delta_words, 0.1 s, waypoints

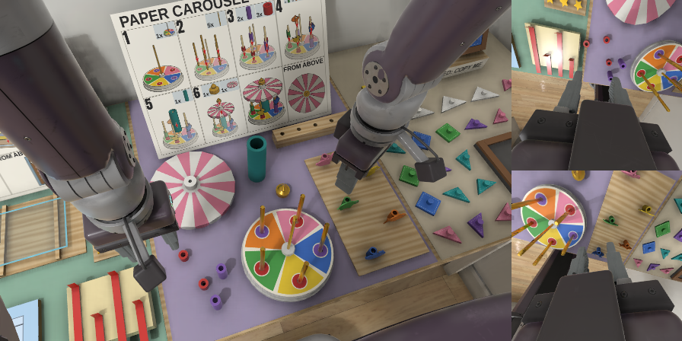R 152 490 286, 0 100 -1, 68 1 74, 32. L -147 482 171, 0 100 0, 95 0 31, 45. Base. Camera 1469, 0 86 52, 100 0 0

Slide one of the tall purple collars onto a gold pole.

R right 29 down 2 away 2 ccw 13 L right 37 down 17 away 3 tipaway 0 close 7 B500500500
